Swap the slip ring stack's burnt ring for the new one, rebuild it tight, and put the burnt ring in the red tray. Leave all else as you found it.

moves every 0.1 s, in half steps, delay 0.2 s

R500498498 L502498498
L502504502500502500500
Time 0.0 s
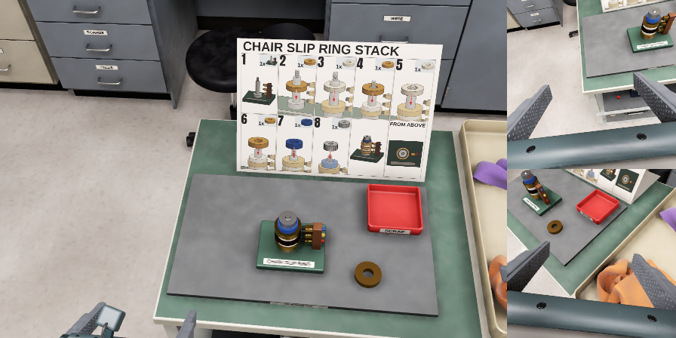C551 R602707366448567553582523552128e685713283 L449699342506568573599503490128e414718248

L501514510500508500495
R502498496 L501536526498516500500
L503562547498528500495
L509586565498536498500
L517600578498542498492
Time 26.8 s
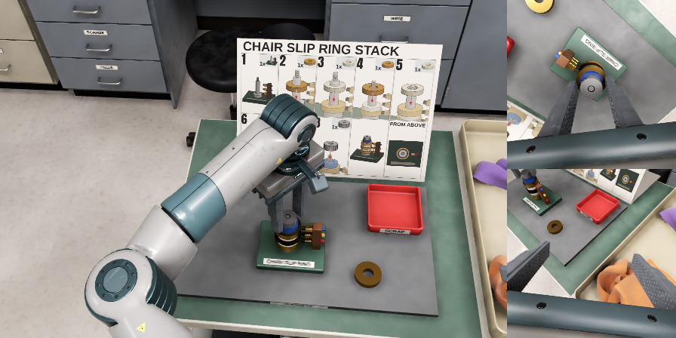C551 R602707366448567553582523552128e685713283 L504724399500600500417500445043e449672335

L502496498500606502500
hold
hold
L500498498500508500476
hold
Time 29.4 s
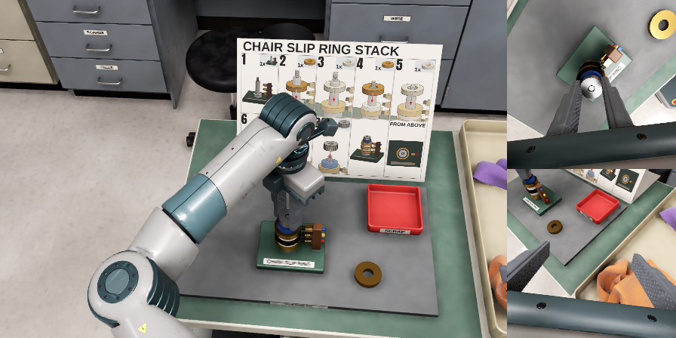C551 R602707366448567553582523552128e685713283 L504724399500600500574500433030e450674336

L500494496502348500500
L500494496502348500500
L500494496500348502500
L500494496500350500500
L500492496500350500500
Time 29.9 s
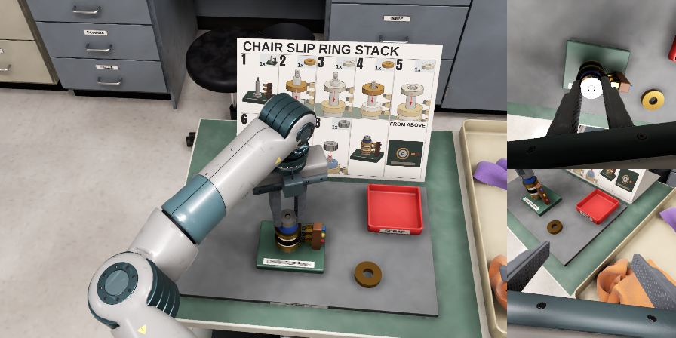C551 R602707366448567553582523552128e685713283 L504724399500600500595500530030e450674335

L500492496500348500500
L500492496500348500500
L500492496500350500500e509498507
L500492496500368500500
L500492496500390500500
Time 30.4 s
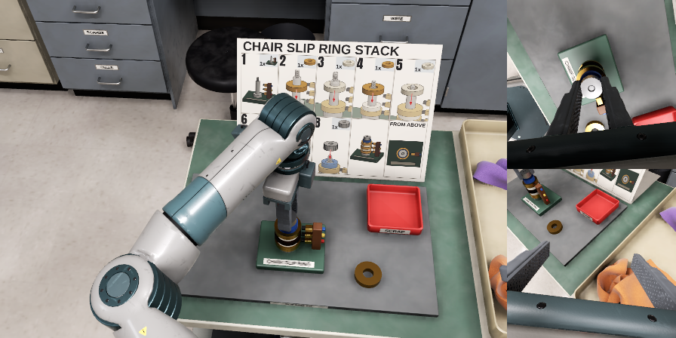C551 R602707366448567553582523552128e685713283 L504724399500600500522500598030e450676336

L500492496500426500500
hold
hold
hold
hold
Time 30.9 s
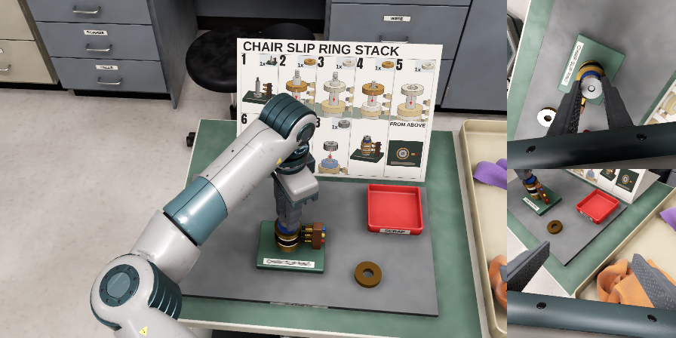C551 R602707366448567553582523552128e685713283 L504724399500600500455500589030e450676336

hold
L500492496500508500515
L500492496500524500513
L500494496500562500500
L502500498500600502500
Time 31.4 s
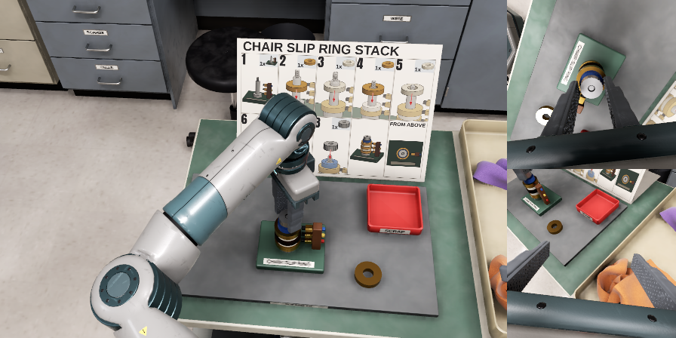C551 R602707366448567553582523552128e685713283 L504723399500600500455500589044e450676336

L502500498500630502500
L502500498500644502500
L502498496500648500500
L500498496500650500500
L500498498500652500500
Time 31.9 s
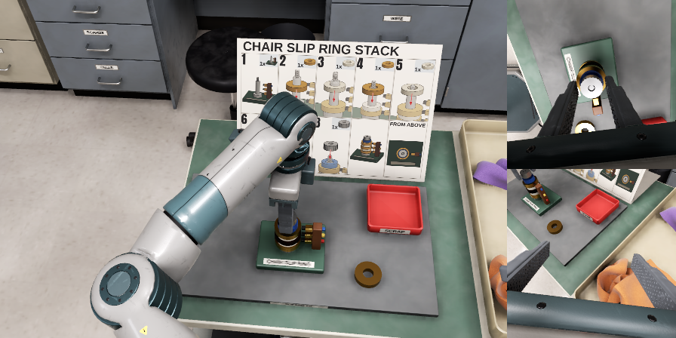C551 R602707366448567553582523552128e685713283 L504723399500600500527500596043e450675336

L500498498500652500500
L502496498500652500500
L502496498500652500500
L502496496500652500500
L500498496500652500500
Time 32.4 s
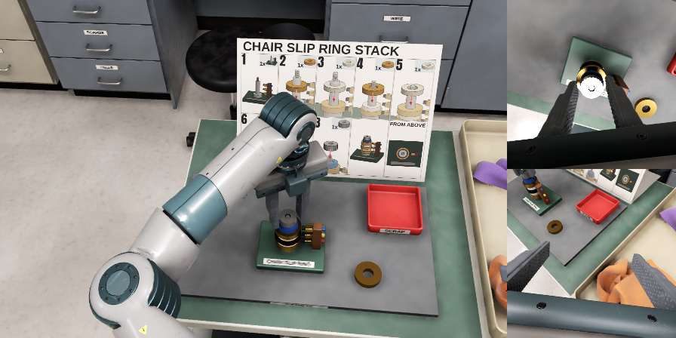C551 R602707366448567553582523552128e685713283 L504723399500600500597500526043e450675336

L500498496500652500500
L500498498500652500500e500490500
L502498498500650500500
L502498498500650500500
L502498496500652500500
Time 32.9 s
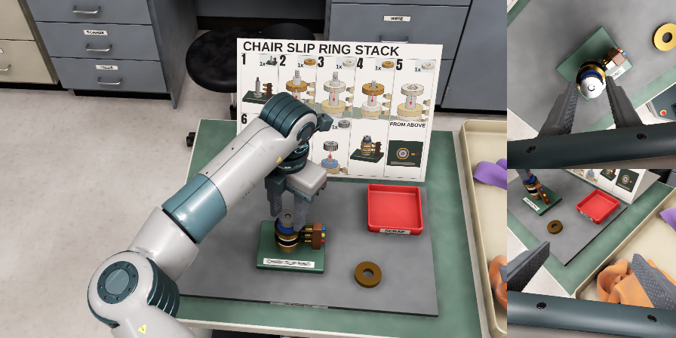C551 R602707366448567553582523552128e685713283 L504723399500600500571500429043e450674336

L500498496500652500500
L500498496500652500500
L500498498500652500500
L502498498500652500500
L502498498500652500500
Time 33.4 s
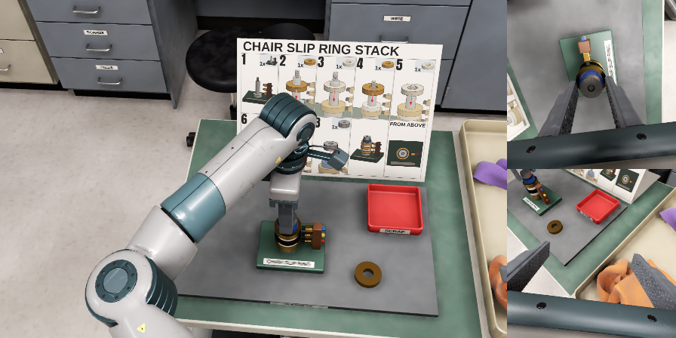C551 R602707366448567553582523552128e685713283 L504724399500600500475500403043e449672335

L502498496500650502500
L502498496500650502500
L502498496500652500500
L500496498500644500500
L500496498500606500500
